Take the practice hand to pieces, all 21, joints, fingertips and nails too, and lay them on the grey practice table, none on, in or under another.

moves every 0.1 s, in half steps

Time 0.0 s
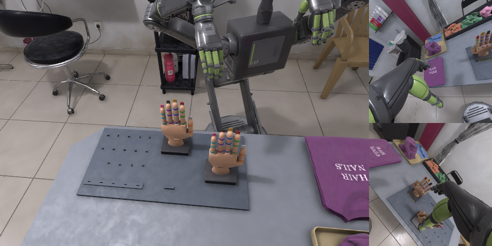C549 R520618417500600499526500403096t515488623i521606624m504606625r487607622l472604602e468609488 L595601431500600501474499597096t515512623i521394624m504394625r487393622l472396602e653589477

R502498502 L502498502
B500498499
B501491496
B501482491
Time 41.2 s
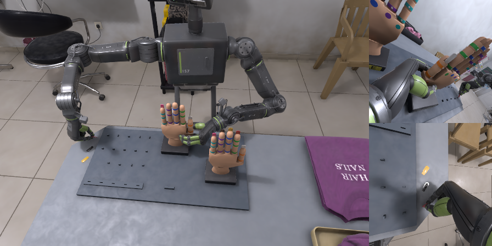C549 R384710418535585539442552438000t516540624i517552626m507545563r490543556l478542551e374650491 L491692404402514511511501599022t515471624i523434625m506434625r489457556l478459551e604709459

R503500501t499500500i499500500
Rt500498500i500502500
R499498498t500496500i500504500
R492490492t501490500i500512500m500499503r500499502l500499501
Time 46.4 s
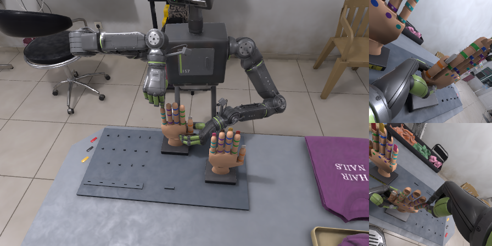C549 R474651406500600500488500401000t515538624i517551625m506543572r490540564l479539558e403613449 L492693404402514511511500599022t514471624i524434626m507434625r489457556l478459551e604709459

Rm500500497l501500497
Rt501512496i502488495m500500497r500500497l501500498
Rm500500497r500500497l501500498
R500494504m500500497l500500498
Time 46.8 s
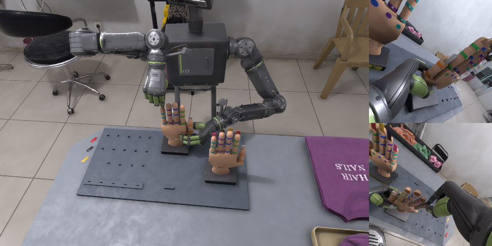C549 R474652406500600500488500401000t515538624i517550625m506543569r491540561l479540555e403613449 L492693404402514511511500599022t514471624i524434626m507434625r489457556l478459551e604709459

R500488504m500500497r500500497l500500498
R501480502
R501478502m500500497r499501497l500501498
R501474502
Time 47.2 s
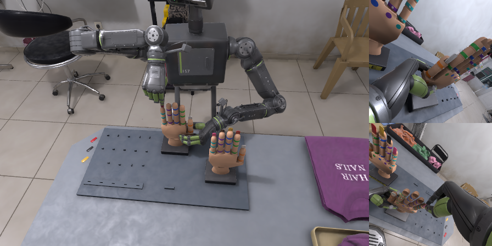C549 R473648406500600500488500401000t515538624i517550625m506544565r490541558l479540553e403612450 L492693404402514511511500599022t514471624i524434626m507434625r489457556l478459551e604709459

R501472502
R501480502m500501498r500501499l500501499
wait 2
Rm500501499r500502499l500501499
R497498503
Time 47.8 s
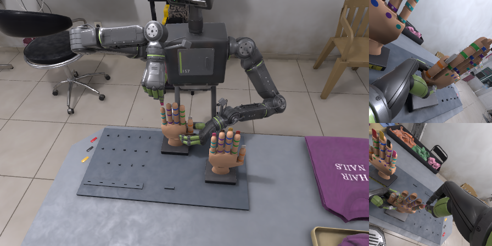C549 R474645406500600500488500401000t515538624i517550625m506545563r490542556l478542551e404610450 L492693404402514511511500599022t514471624i524434626m507434625r489457556l478459551e604709459

R480496499503504501500
R457494496506508500500
R430494492512514497500e464516528 Lt499472489
R408498488514518496500e456524535
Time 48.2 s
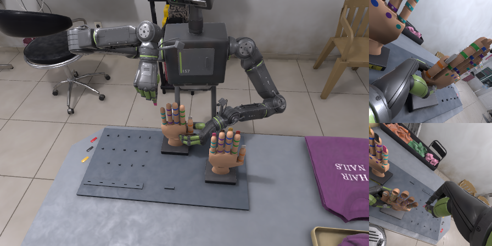C549 R465644405501600505483505402000t515538624i517550625m506545562r490543556l478542551e399613453 L492693404402514511511500599022t514471624i524434626m507434625r489457556l478459551e604709459

R397506486516522496500e454534534
R393516488516522496500e454540534
R395528487515520494500e456542535
R400538487513520495500
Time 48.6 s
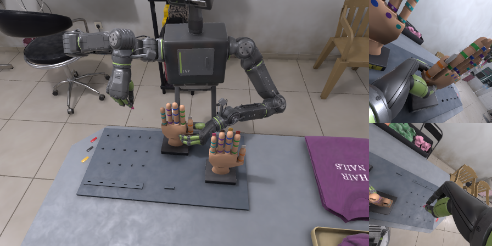C549 R443648402507598516468518407000t515538624i517550625m506545562r490543556l478542551e390621461 L492693404402514511511500599022t515471624i524434626m507434625r489457556l478459551e604709459

R401548487513518495500
R404552488512518493500
R407556489510518494500
R407556489510518494500
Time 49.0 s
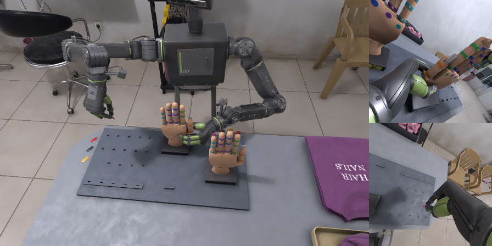C549 R422660400515596524457528414000t515538624i517550625m506545562r490543556l478542551e383631468 L491693404402514511511500599022t515471624i524434626m507434625r489457556l478459551e604709459

R408556488511516495500
R407556489511516495500
R408556488510516494500e491518515
R407556489510518494500
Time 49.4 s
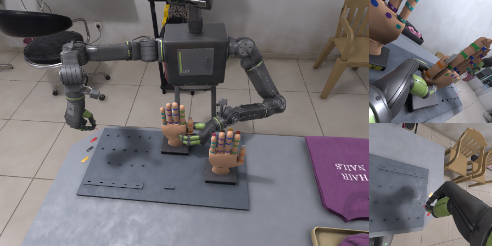C549 R401672397523593530449538423000t515538624i517550625m506545562r490543556l478542551e379637472 L491693404402514511511500599022t515471624i524434626m507434625r489457556l478459551e604709459

R408556488510518494500
R407558489512518493500
R408558488510516494500
R413560488509516496500
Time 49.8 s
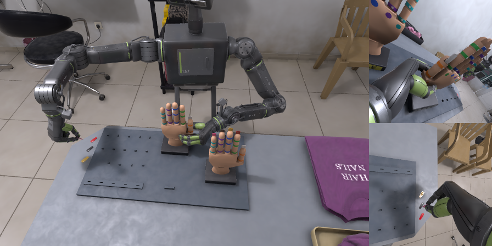C549 R381685395533588534442547434000t515538624i517550625m506545562r490543556l478542551e380640470 L491693404402514511511500599022t515471624i524434626m507434625r489457556l478459551e604709459

R426572489509514496500
R445582493507510497500
R471582497504506498500
R491572499
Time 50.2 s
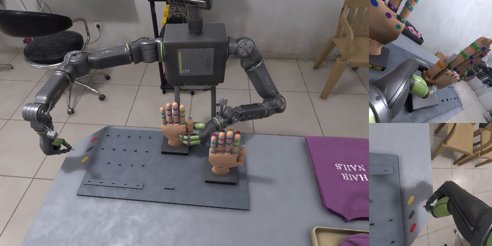C549 R369702393538585537439553442000t515538624i517550625m506545562r490543556l478542551e381645464 L491693404402514511511500599022t515471624i524434626m507434625r489457556l478459551e604709460

R500552500 Lt500472489i497518494m499515494
R503530501
R503512501
hold
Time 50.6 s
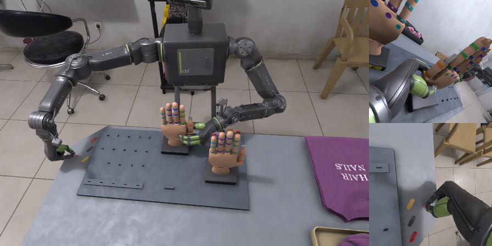C549 R368710393538585537438553441000t515538624i517550625m506545562r490543556l478542551e381648464 L491693404402514511511500599022t515471624i523434626m507434625r489457556l478459551e604709460

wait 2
R503498501
Rt502509497i501492497
Rt501503499i501497499
R501498502t500499500i500501500
Rt500497500i500503500
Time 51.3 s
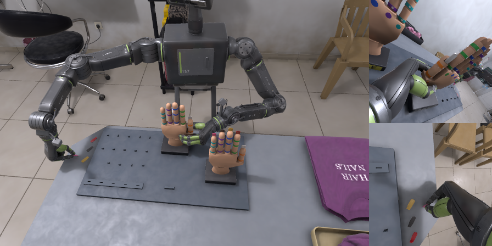C549 R368711393538585536438552441000t515537624i517551625m506545562r490543556l478542551e381648464 L491693404402514511511500599022t515471624i523434626m507434625r489457556l478459551e604709460

R500498500t500495500i499505500
R495492493t500485500i498518500m500499505r500498504l501498502
R488480486t500489500i498516500m500499504r500499503l501497504
R486456486t500494500i499510500m500499507r500498507l500499504e512480476
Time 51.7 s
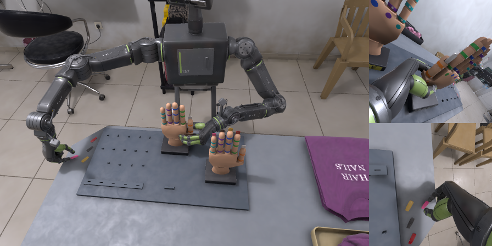C549 R367709392538585536438552441014t515526624i515566625m506544566r490542559l479540553e382647462 L491693404402514511511500599022t515471624i523434626m507434625r489457556l478459551e604709460

R489436489m500500503r500499504l500499503
R492438492m500498505r500500504
R497454497m500499504r500500502l500500502
R498474501r500500502l500500502
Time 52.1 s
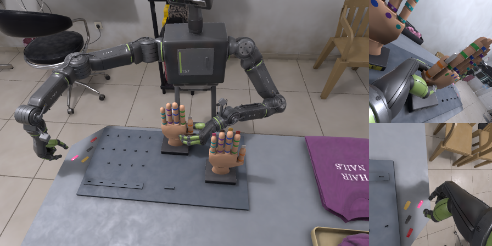C549 R365698390538585536438553441015t515525624i515568625m506542572r490541564l478539556e384643459 L491693404402514511511500599022t515471624i523434626m507434625r489457556l478459551e604709460

R500488500r500500502
Rm500501502r500500502l501500502
Rr500499501
hold
